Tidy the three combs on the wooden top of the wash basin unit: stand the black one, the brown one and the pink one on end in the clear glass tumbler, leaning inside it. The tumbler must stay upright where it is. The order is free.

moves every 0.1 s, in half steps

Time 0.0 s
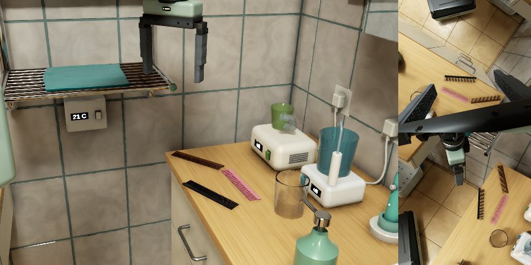C524 R483559462500600500409500542110e473492439

R500500500500500500460
R505500506500494500460
R509500518501486502460
R514500535502478503500
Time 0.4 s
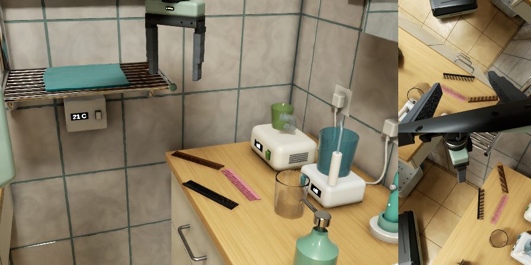C524 R485559465499600501407499536074e475492441

R519500551504468505473
R522500564505458506500
R527498573508450507500
R529498573508448507500
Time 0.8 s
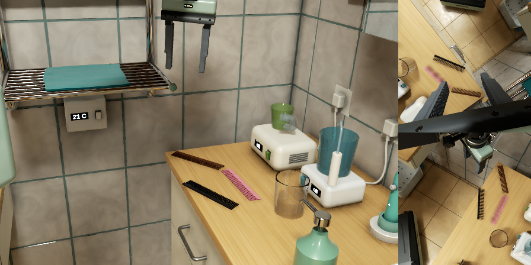C524 R490559480494600503400494502062e483492453

R531498575509448505500
R532498577511446504500
R531498575511448504500
R526496576512448506500
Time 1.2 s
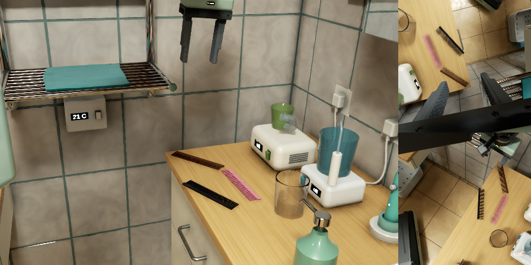C524 R497558496487599507408491462062e493492467

R529496576514448505500
R529496576515448503500
R529494573515448503500
R529496566514452502500
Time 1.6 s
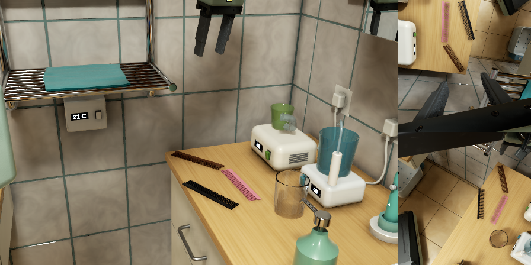C524 R503557513481598510431494428062e504492482

R524496560514458502500
R520496548513468500500
R513496533510478500500
R504498518506488501500
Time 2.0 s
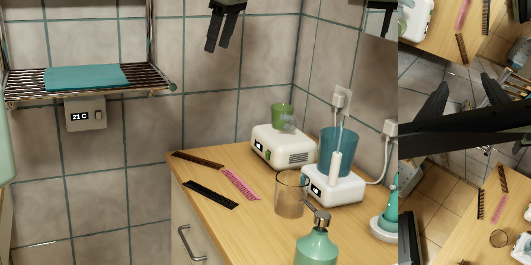C524 R507557522478597513448499415062e510492491

R501498507
hold
hold
R502500499
R502504499
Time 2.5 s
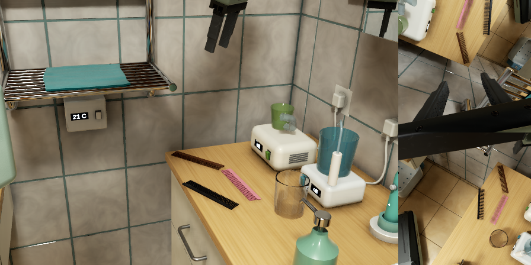C524 R507557523478597513449500414062e511492491

R500512500e500512500
R500520500e500520500
R500526500e500526500
R500532500e500534500
